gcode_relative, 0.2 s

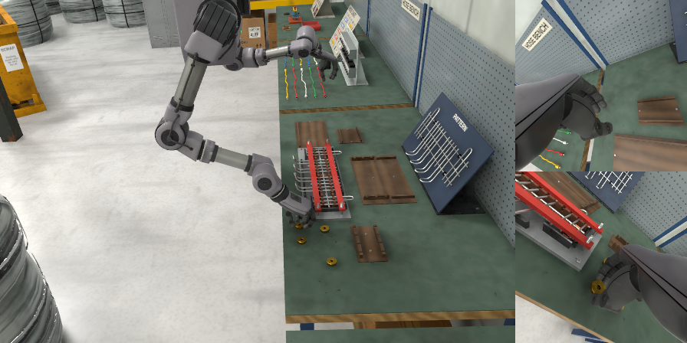R 253 -297 30, 0 0 -100, 100 0 0, 23, tips 15 26 124, 22 65 125, 5 64 125, -12 41 58, -27 38 54. L 420 441 262, 1 0 -100, -87 -50 -1, 28, tips 15 -25 125, 22 -68 126, 5 -68 126, -11 -40 66, -27 -37 59. Base. Camera 214 -1454 955, -6 85 -52, 100 3 -7

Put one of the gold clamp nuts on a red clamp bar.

T1 G91 G1 X2.1 Y-3.5 Z31.9 A0.0 B0.0 C-0.5 S8.9
T1 M100 (ring) -0.1 0.9 -1.6
T1 M100 (little) -0.1 0.9 -1.5
T2 G91 G1 X0.0 Y0.0 Z0.0 A0.0 B0.0 C0.0 S28.2
